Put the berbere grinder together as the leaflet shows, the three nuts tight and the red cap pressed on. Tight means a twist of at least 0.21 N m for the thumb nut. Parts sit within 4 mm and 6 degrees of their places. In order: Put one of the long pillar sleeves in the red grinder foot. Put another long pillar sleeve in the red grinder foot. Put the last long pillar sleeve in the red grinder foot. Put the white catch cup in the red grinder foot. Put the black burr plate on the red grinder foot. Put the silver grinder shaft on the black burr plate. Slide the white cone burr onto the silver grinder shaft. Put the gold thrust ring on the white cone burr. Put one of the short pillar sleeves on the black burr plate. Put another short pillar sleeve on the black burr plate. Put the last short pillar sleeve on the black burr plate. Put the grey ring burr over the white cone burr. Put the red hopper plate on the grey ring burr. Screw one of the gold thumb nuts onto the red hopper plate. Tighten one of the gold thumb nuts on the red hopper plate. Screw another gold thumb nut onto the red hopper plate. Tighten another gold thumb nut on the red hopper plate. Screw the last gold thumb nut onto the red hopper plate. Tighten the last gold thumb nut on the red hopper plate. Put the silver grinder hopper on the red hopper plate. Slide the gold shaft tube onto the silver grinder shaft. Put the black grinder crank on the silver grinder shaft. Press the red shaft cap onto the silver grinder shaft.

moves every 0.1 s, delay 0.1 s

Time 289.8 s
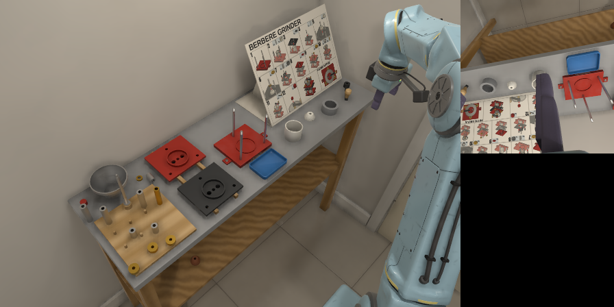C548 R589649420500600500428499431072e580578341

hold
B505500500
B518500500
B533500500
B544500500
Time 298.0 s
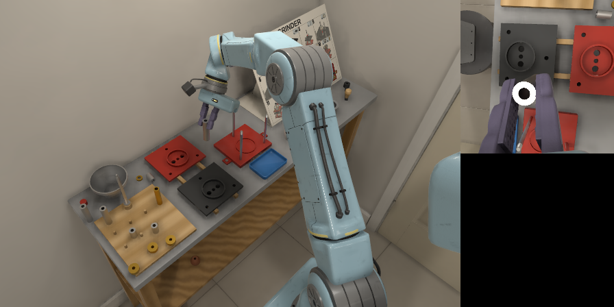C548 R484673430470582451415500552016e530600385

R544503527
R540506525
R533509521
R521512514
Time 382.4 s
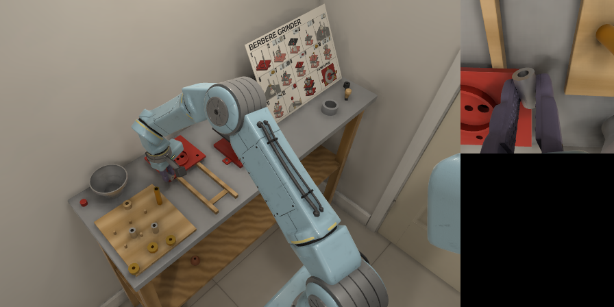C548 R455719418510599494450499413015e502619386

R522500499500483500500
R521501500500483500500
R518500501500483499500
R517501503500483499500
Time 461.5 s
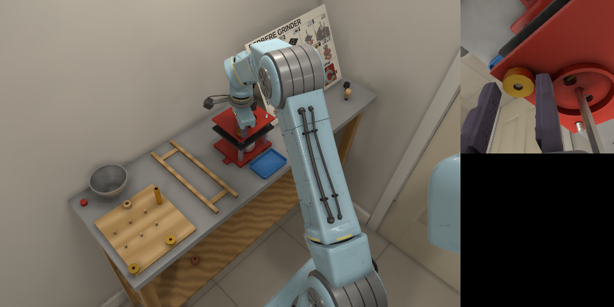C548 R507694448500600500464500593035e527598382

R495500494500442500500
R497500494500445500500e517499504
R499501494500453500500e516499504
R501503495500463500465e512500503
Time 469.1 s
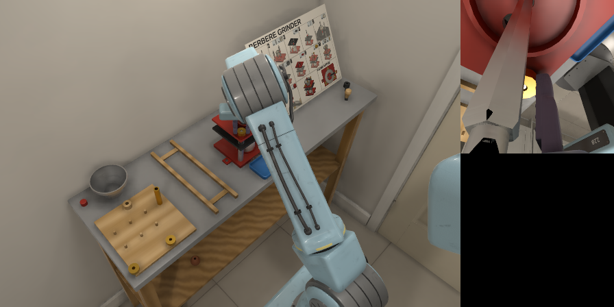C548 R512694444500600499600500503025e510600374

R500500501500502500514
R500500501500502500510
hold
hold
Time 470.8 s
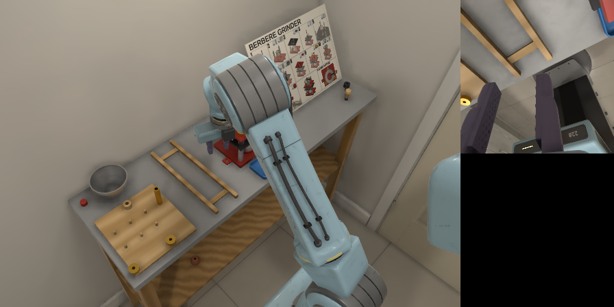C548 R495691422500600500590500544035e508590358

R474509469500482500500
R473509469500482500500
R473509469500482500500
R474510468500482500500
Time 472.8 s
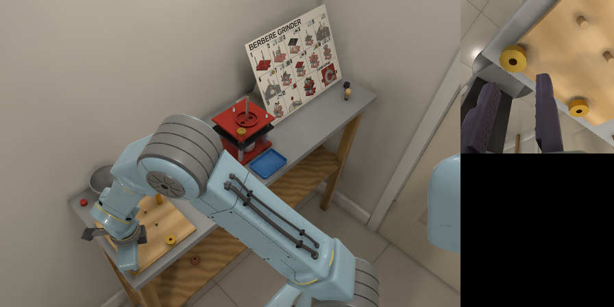C548 R440717356501600500479500598035e482599334

hold
hold
R500500500
R500501500
R500507500
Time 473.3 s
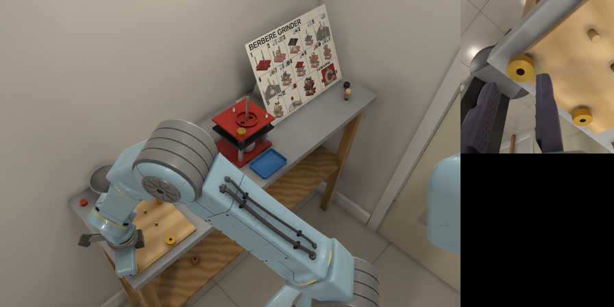C548 R439719354501600500477500597035e481600333

R500513500
R500514499
R500510498
R500506499
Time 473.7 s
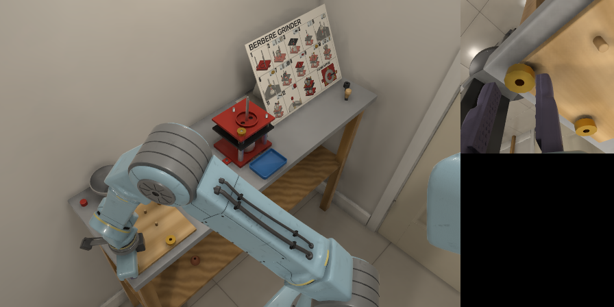C548 R439723354501600500477500597035e479603334

hold
R501500500
R501499500500500500465
R500500500
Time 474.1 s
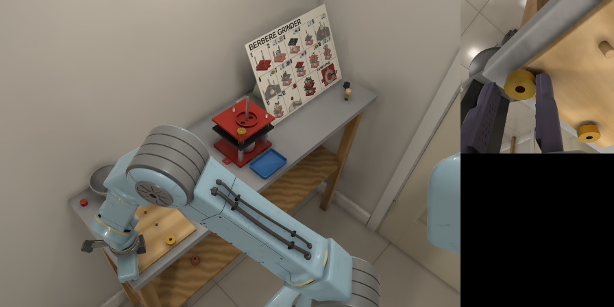C548 R439724354501600500477500597035e478604334

hold
hold
hold
hold
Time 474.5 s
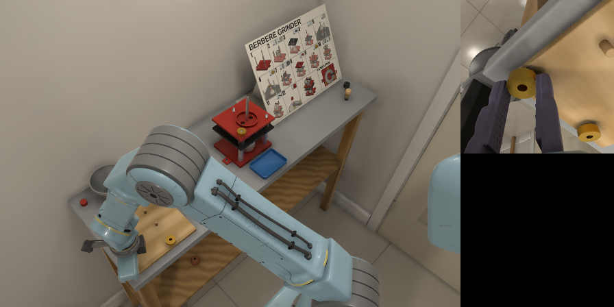C548 R439724354501600500477500597025e478604334

hold
hold
R500491500
R501481502500499500500e512487502
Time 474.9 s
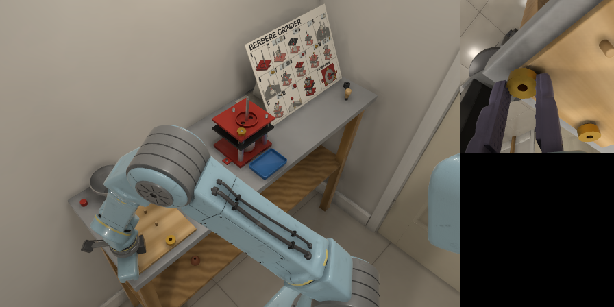C548 R439724354501600500477500597024e478604334

R509476511500495500500e519483509
R518478523500490500500
R525480530500486500500
R530481536500484500500
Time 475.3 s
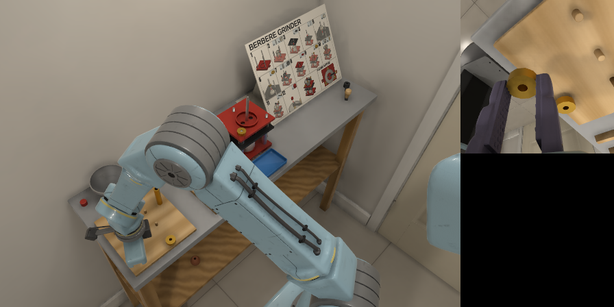C548 R444714360500600500466500594024e485598338

R531482538500483500500
R531483539500483500500
R531484538500483500500
R531485538500483499500
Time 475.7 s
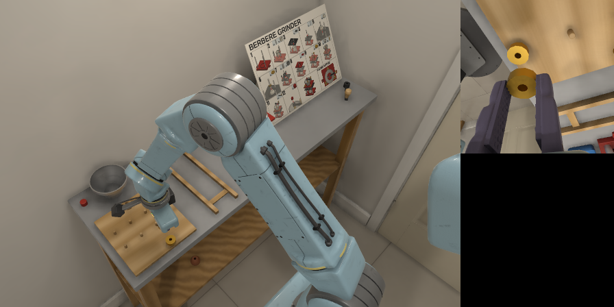C548 R458707377500600500443500582024e498591348

R532485539500482499500
R532485540500482500500
R531486539500483500500
R531487539500482500500e529497520
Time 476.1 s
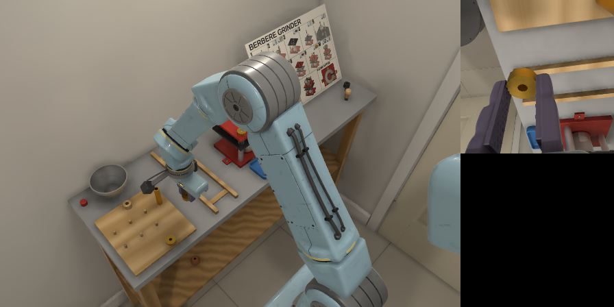C548 R472700394500600500423500564024e511588357

R532487539500482500500e529499519
R532487539500483500500e527500517
R532487539501482500500e525501516
R532488539501482500500e524502516
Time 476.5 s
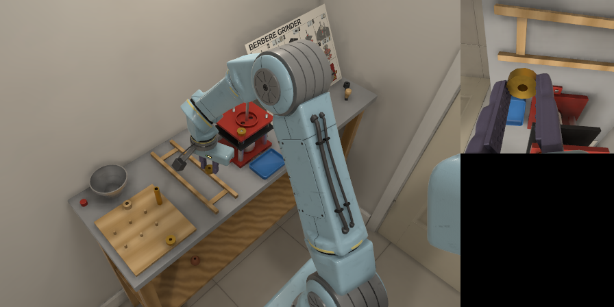C548 R485694411500600499409500541024e523587365

R533489540500482499500e524505516
R533489540500482499500e523507517
R531490539500482500500
R532490540500482500500
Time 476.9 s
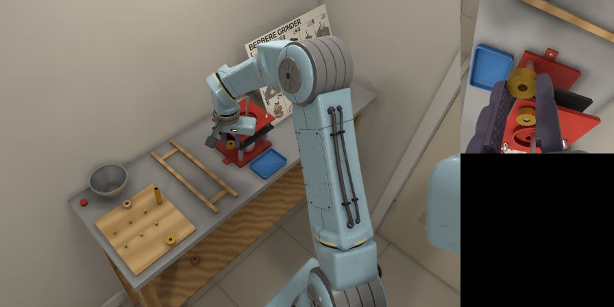C548 R500689429500600500401500514024e534589373

R532492539500482500500
R533492540501482500500
R533494540501482500500
R531497538500483500500
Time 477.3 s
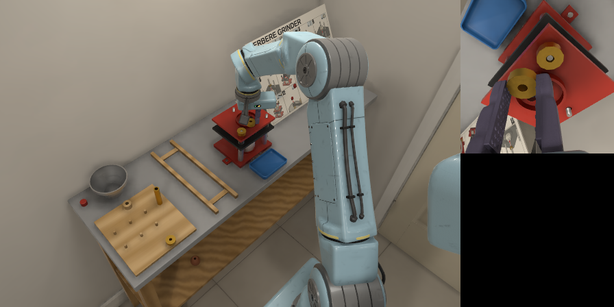C548 R514685447500600500401500487024e543594381

R529501536500484500500
R524506530500487500500
R514511517501492500500
R506514507501496500500
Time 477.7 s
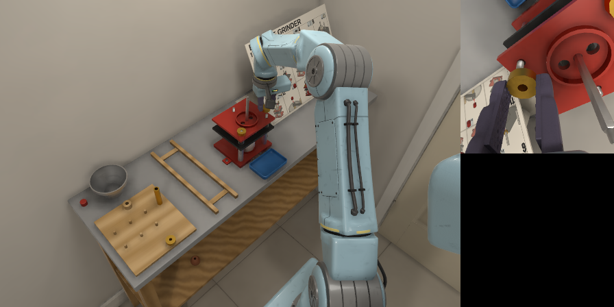C548 R525687461500600499406500466024e549602390

R501509501
hold
R500500500
hold
hold
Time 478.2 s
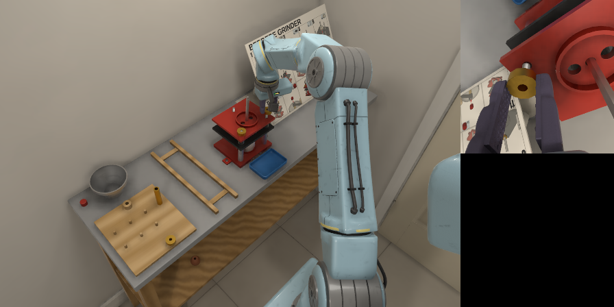C548 R526690462500600500407500464024e550604392

R499502500
R499504500
R499504500
R500503500
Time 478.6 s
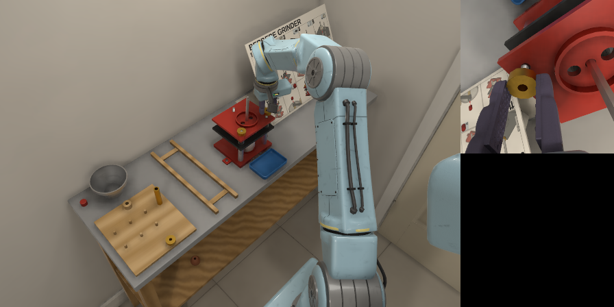C548 R526691462500600500407500464024e550604392

R500503500
R500504500
hold
hold
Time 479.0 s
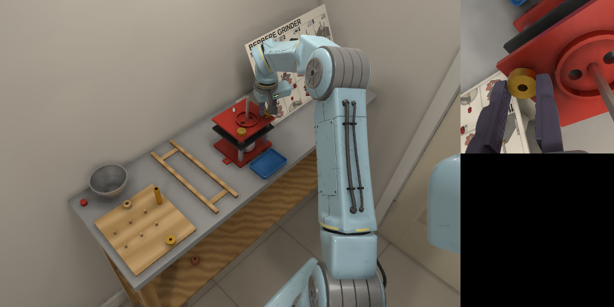C548 R526693462500600500407500464024e550605392

hold
R500502500
R500504500500502500500
R500504502499513500500
R500501503500526500500e496502502
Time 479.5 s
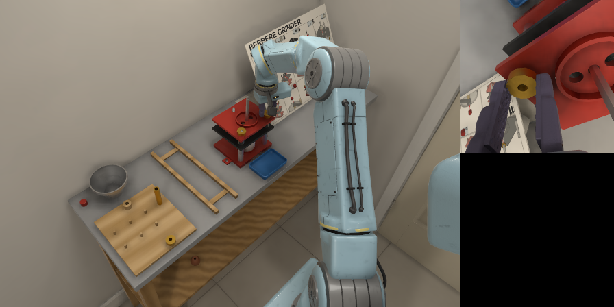C548 R526694462500600500406500467024e550605393

R500501505500539500500
R501501506500547500500
R502501506500549500500
R503501505500550500500
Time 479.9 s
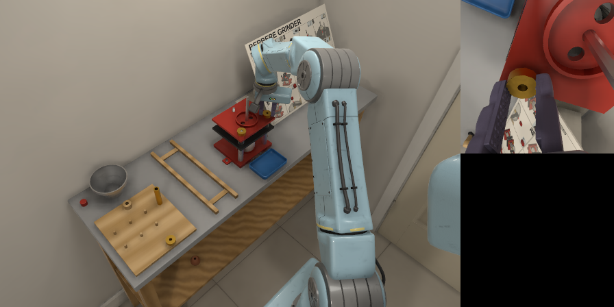C548 R526694464500600500404500527024e546606393

R504501505500551500500
R504501504500551500500
R505501503500550500500
R505501502500550500500
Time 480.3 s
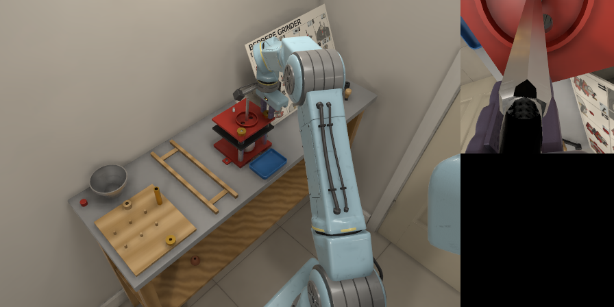C548 R528694465500600500458500591024e538607393

R505501501500550500500e491501499
R505501500500550500500
R505501499500551500500
R505501498500548500500
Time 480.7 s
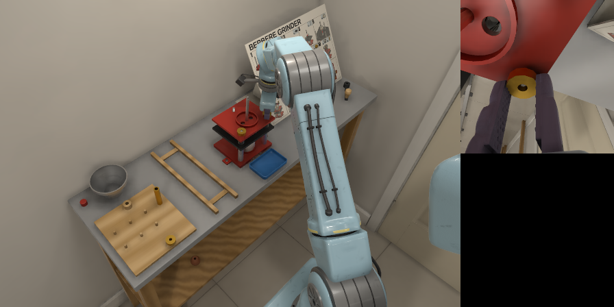C548 R530694465500600499524500597024e535607392

R504501497500542500500
R503501498500534500500
R501501499499519500500
R500501500500506500500
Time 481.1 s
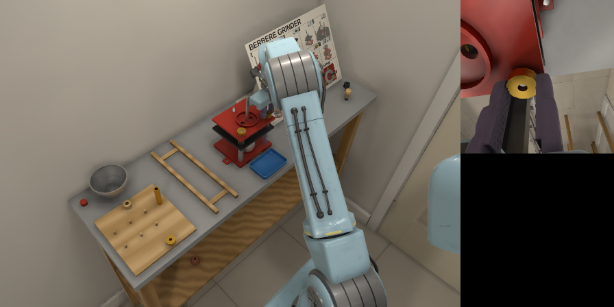C548 R531694465500600499573500569024e529607391

R500501500
hold
R500501500500500500515
R500501500500500500510
hold
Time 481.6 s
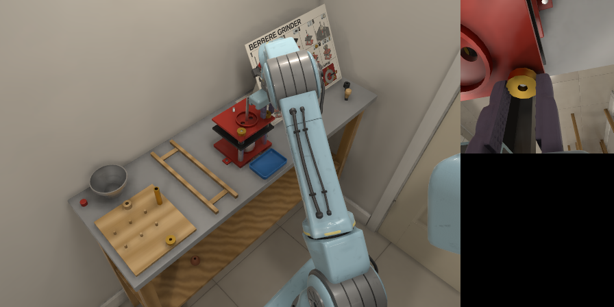C548 R531694464500600499574500567025e529607391

hold
R500500500500497500500
R499500503500485500500
R498499506500471500500
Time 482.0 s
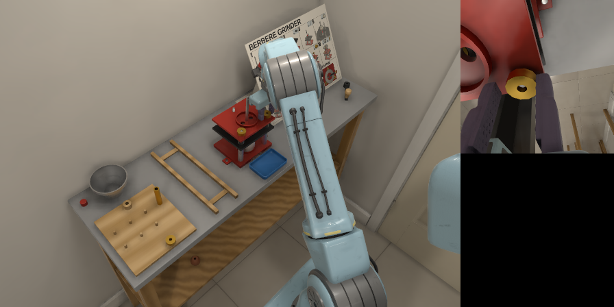C548 R531694465500600499573500568035e529608391

R496499506500458501500
R494499503500450501500
R493499502500445500500e516499503
R493500500500445500500e516499502
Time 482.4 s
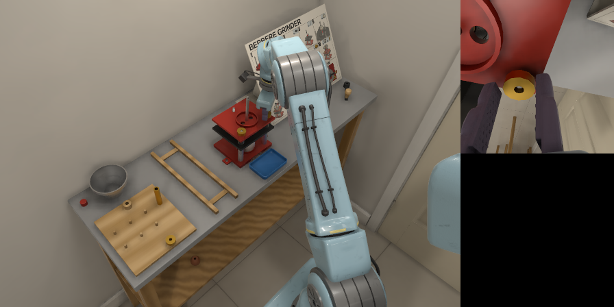C548 R530694466500600499522501598035e534608393

R493500499500445500500e514498501
R493500497500445500500e513498500
R494500495500444500500
R495500494500446500500
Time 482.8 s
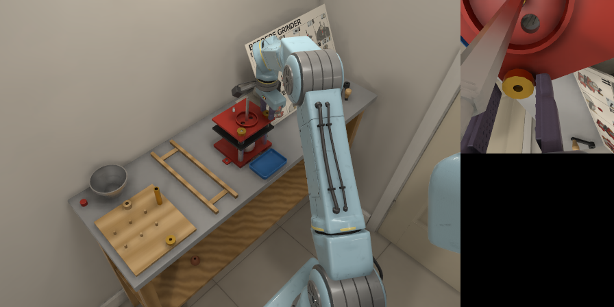C548 R526694466500600499442501582035e540607394

R496499494500446500500
R498500493500446500500
R500500492500445500500
R501500492500445500500
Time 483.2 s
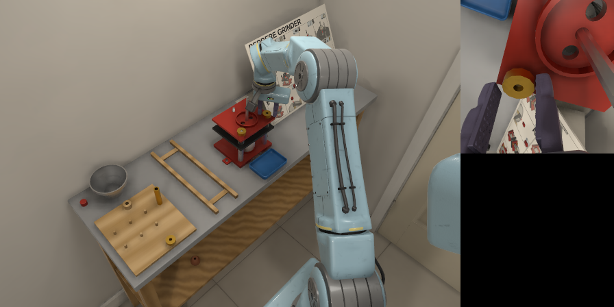C548 R525694463500600499401500512035e546606393

R502500493500444500500e520499500
R504500494500445500500
R506500495500446500500
R506501496500445500500
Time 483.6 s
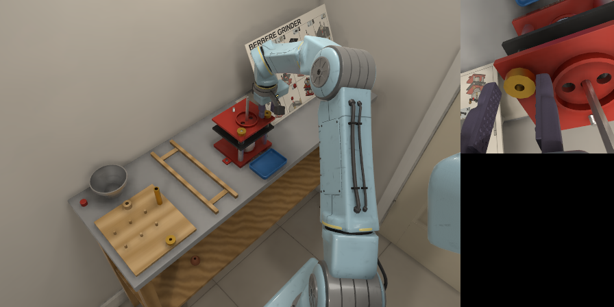C548 R526694460500600499425500434035e553605393

R507501497500447500500
R507500498500448500500
R507499499500448500500e521507503
R507500501500450500500e522509504
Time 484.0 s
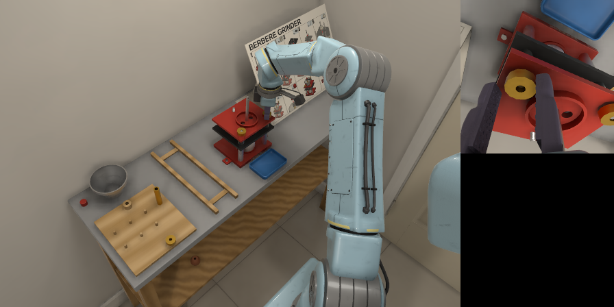C548 R529694459500600500497500400035e560606393

R506502503500454500500e517509505
R503503504500462500465
R501502504500475500500
R501501502500490501500
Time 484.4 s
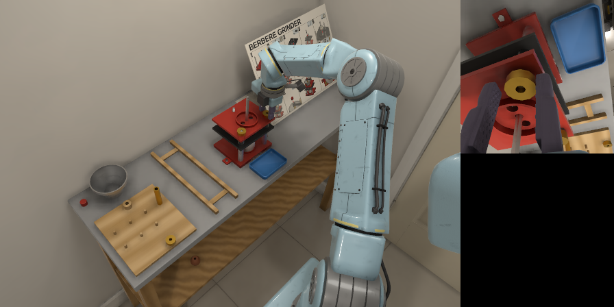C548 R531694460500600500560500420033e568610395

hold
hold
hold
hold
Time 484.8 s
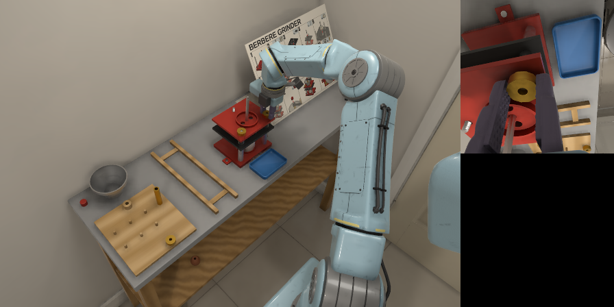C548 R531695460500600500568500426025e568610396

hold
R499500499499514500500
R497501498499530500500
R495501498500542500500e481491496
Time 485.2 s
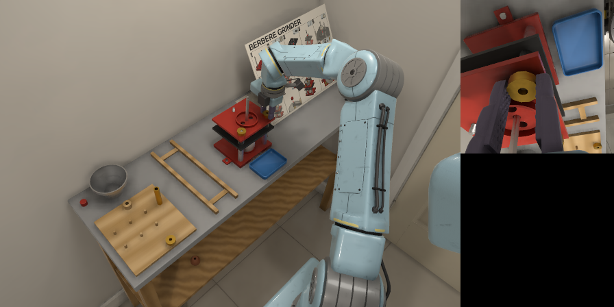C548 R531695460500600499556500417024e568610395

R494501498500549500500e477490495
R494501499499552500500e480494497
R494501501499551500500e483496499
R494501502500553500500e484497499
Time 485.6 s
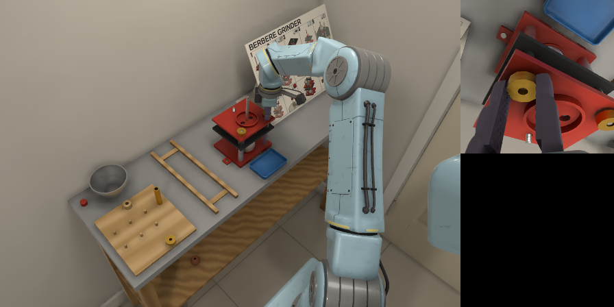C548 R529695459500600499486499401024e560607394

R494501503500555500500
R495501504499555500500
R495501505499555500500
R497501506499554500500
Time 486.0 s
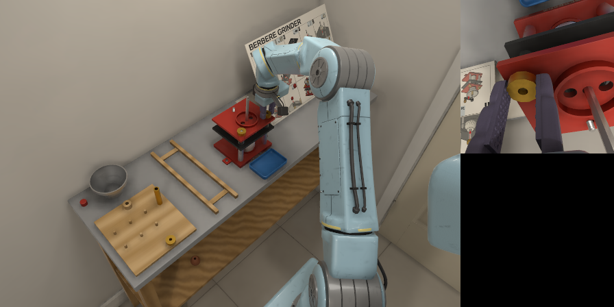C548 R526695461500600499417500444024e552605393

R498501507500555500500
R499501507500555500500
R501501507500556500500
R502501506500556500500e488503501
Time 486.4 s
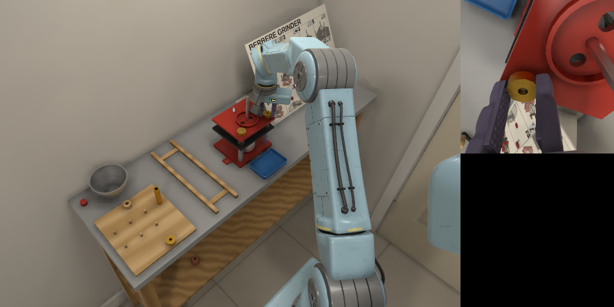C548 R526695463500600499403500524024e544606393

R503501506500555500500
R504501505500554500500
R505501504500555500500
R506501502500556500500
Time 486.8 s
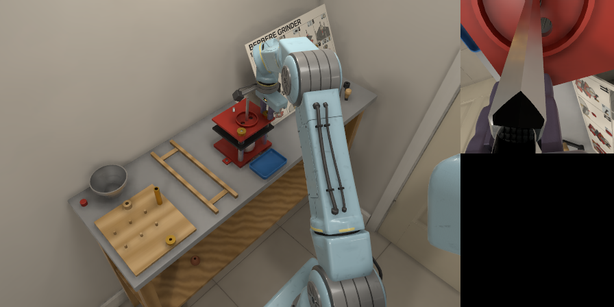C548 R527695465500600499453500588024e538607393

R506501501500555500500
R506501500499556500500
R506501498499554500500
R505501498500547500500e490501498
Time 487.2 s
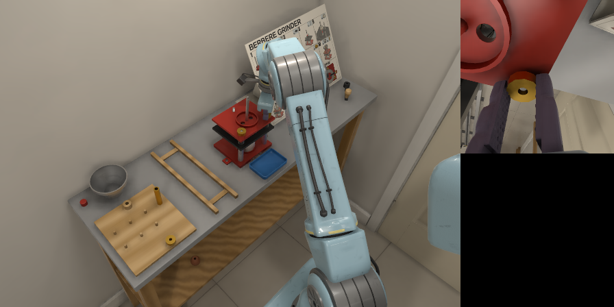C548 R530695466500600499534501594024e532608392

R504501497500539500500
R502500498500523500500
R501500499500509500500
hold
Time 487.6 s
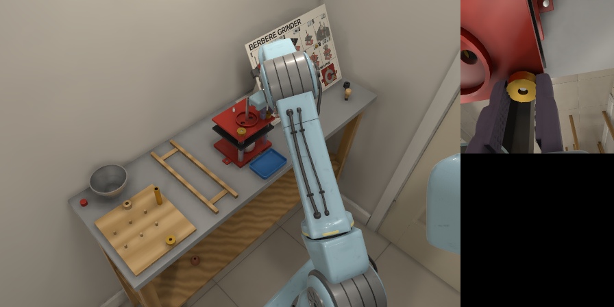C548 R531695465500600500574500568024e528608391

hold
R500500500500500500515
R500500500500500500510
hold
hold
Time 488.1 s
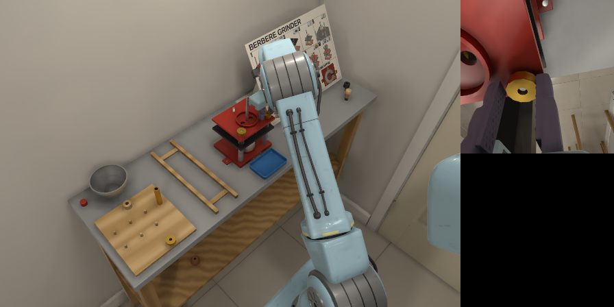C548 R531695465500600500574500567034e527608391

R499500501500494500500
R499498503500481500500
R499497505500467500500
R497497505500455500500
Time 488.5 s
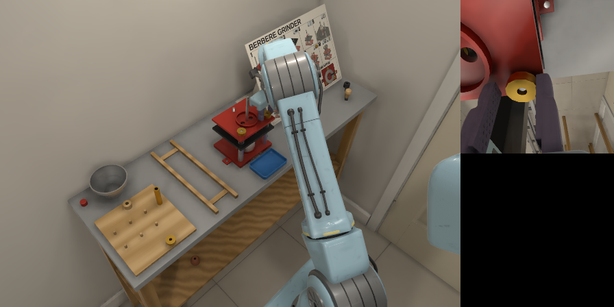C548 R531694465500600500565500576035e529608391

R494499503500447500500
R492500501500445500500
R492500499500445500500
R493500498500445500500
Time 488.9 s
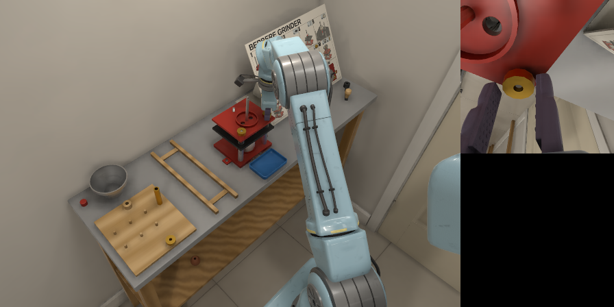C548 R528694467500600499484500599035e535608393

R494500497500446500500e516497501
R494500495500445500500e516497500
R495499494500445500500e515496499
R496499493500445500500
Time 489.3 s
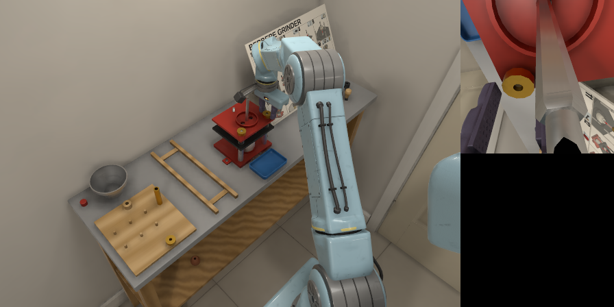C548 R526694465500600499423500563035e540607393

R498500493500445500500
R500501493500445500500
R501500492500445500500
R503500493500445500500
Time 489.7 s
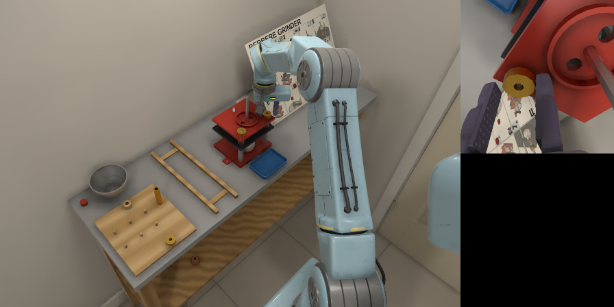C548 R525694462500600499401500485035e547606393

R504500494500445500500
R506500495500444500500
R507500495500445500500e522501500
R507500497500448500500
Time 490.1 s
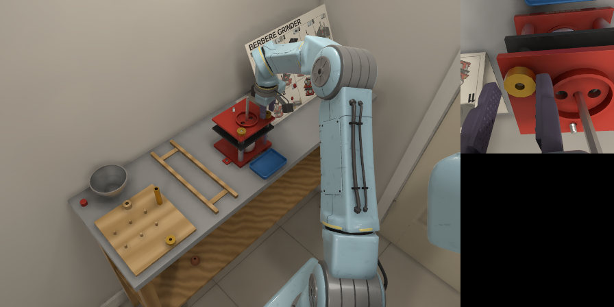C548 R527694459500600499446499416035e554605393

R508500499500447500500
R507500501500449500500
R506501502500450500500e520509504
R505502503500457500500
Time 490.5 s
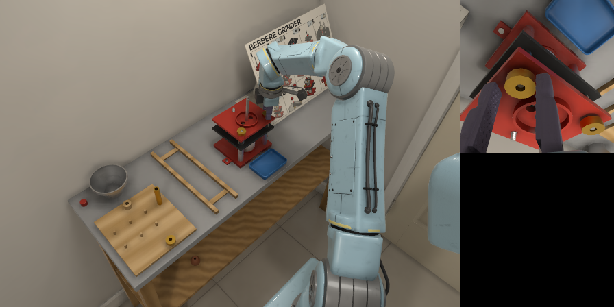C548 R530694459500600499522499402035e562606393

R504503504500466500465
R501502503500479500500
R500501501
hold
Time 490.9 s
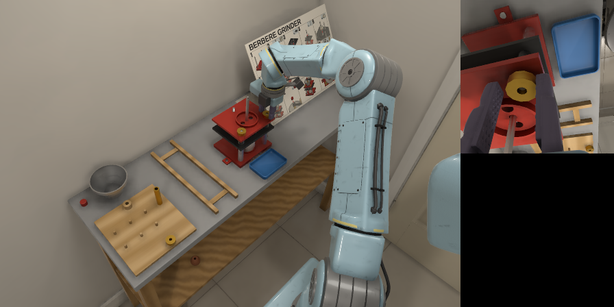C548 R531695460500600500567499426028e567610395

hold
hold
hold
hold
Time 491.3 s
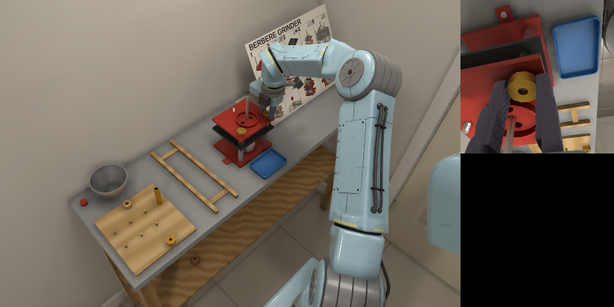C548 R531695460500600500568499426025e567610395

R498500499500515501500
R496500498500530501500
R495500498500541500500e483492496
R494500498500548500500e479491496
